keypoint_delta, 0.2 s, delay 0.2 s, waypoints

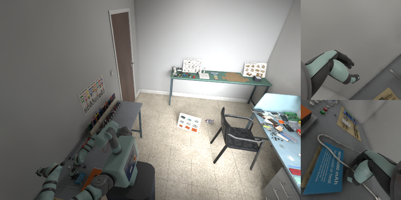R -716 1365 751, 0 100 0, -68 0 -74, 0, tips 15 32 91, 16 43 92, 6 37 54. L -751 1002 568, -33 94 8, 92 34 -20, 28, tips 12 -18 104, 17 -59 105, 4 -60 105. Base. Camera 2147, -1 55 83, 100 1 0

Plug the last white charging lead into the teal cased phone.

R486434503497500490495498492t501504498i501495498m500500500 L500500502505501497496498498t500500500i500500500m499499500 B500500500
